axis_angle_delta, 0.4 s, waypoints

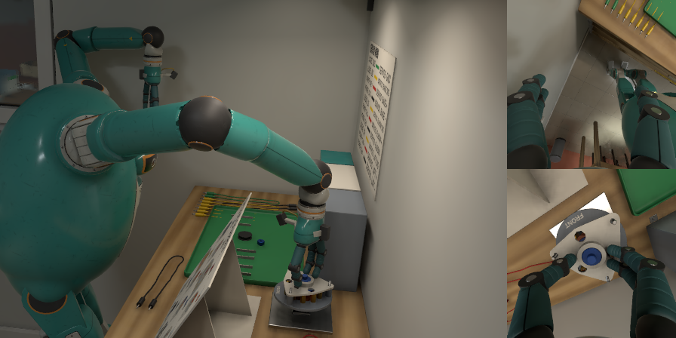R 455 -435 100, 1 0 -100, 80 60 1, 45, tips 0 -31 145, 12 31 147, -12 30 146. L 253 375 299, 0 0 -100, 0 -100 0, 126, tips 0 75 145, 12 -74 147, -12 -74 147. Base. Camera -51 -1385 691, 34 89 -31, 94 -34 7

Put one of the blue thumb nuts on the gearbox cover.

right position: 0.1 0.3 1.7; rotation: -0.03 0.03 1.00 0.5; gripper: 4.5; thumb: 0.0 0.0 0.0; index: 0.0 0.0 0.0; middle: 0.0 0.0 0.0
left position: 0.0 0.0 0.0
base: 0.0 0.0 0.0
